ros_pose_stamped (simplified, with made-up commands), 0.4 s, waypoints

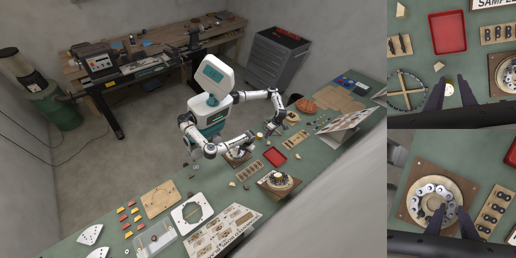R 406 68 916, 0 0 -100, 96 28 0, 34. L 423 314 1007, -1 0 -100, 1 -100 0, 32. Base. Camera 757 -598 2095, -52 32 -79, 54 84 -1
right_pose: {position: {x: 0.4062, y: 0.0681, z: 0.9162}, orientation: {x: 0.601, y: 0.799, z: -0.002, w: 0.001}}
right_gripper: {position: 0.0341}
left_pose: {position: {x: 0.4231, y: 0.3141, z: 1.0068}, orientation: {x: 1.000, y: 0.004, z: -0.003, w: 0.002}}
left_gripper: {position: 0.0320}
base: {forward: 0.0000, left: 0.0000, turn_left: 0.000}

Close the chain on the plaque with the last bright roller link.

right_pose: {position: {x: 0.3975, y: 0.0426, z: 0.9606}, orientation: {x: 0.605, y: 0.796, z: -0.003, w: 0.001}}
right_gripper: {position: 0.0401}
left_pose: {position: {x: 0.4228, y: 0.3137, z: 1.0071}, orientation: {x: 1.000, y: 0.004, z: -0.003, w: 0.002}}
base: {forward: 0.0000, left: 0.0001, turn_left: 0.000}
